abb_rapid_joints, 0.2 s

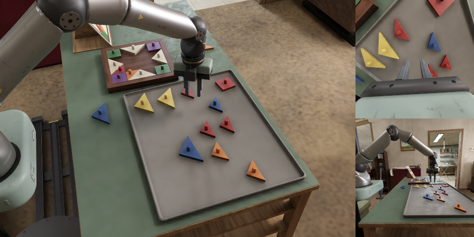R joints 0 48 15 77 -14 57 -41, 656 97 90, 0 0 -100, 85 -52 0, 28. Torso joints 484. Base. Camera 395 -687 800, 18 68 -71, 95 -29 -5
MoveAbsJ [0.4,48.3,15.4,76.9,-13.6,56.8,-40.9], vmax, fine, tool0;
g_MoveTo 27.9;
Set_torso [484.2];
Set_base [0.0,0.0,0.0];

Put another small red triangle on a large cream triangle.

MoveAbsJ [3.3,50.7,17.2,72.7,-15.4,59.0,-50.9], vmax, fine, tool0;
